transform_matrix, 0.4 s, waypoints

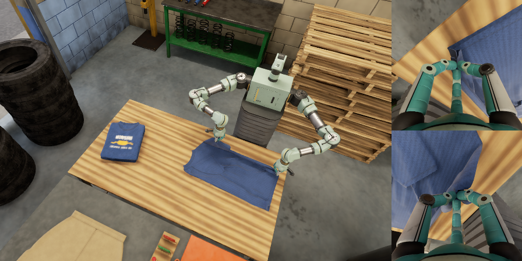R 429 -230 138, -1 1 -100, -100 4 1, 2, tips 0 -9 144, 8 4 144, -8 4 143. L 466 256 61, 0 0 -100, 100 -7 0, 1, tips 0 9 144, 7 -4 143, -7 -4 143. Base. Camera 1472 -39 1604, -57 -20 -80, -39 92 4
right matrix: -0.039 -0.999 -0.010 0.429 -0.999 0.039 0.005 -0.230 -0.005 0.011 -1.000 0.138; gripper: 0.002; thumb: 0.000 -0.009 0.144; index: 0.008 0.004 0.144; middle: -0.008 0.004 0.143
left matrix: 0.071 0.997 -0.002 0.466 0.997 -0.071 -0.001 0.256 -0.001 -0.002 -1.000 0.061; gripper: 0.001; thumb: 0.000 0.009 0.144; index: 0.007 -0.004 0.143; middle: -0.007 -0.004 0.143
base: 0.000 0.000 0.000

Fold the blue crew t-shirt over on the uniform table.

right matrix: -0.032 -0.999 -0.003 0.483 -0.999 0.032 -0.004 -0.234 0.004 0.003 -1.000 0.120; gripper: 0.034; thumb: 0.000 0.018 0.124; index: -0.025 -0.015 0.112; middle: 0.024 -0.015 0.112
left matrix: 0.066 0.998 -0.001 0.483 0.998 -0.066 -0.001 0.255 -0.001 -0.001 -1.000 0.058; gripper: 0.033; thumb: 0.000 -0.018 0.124; index: -0.024 0.014 0.113; middle: 0.025 0.014 0.112
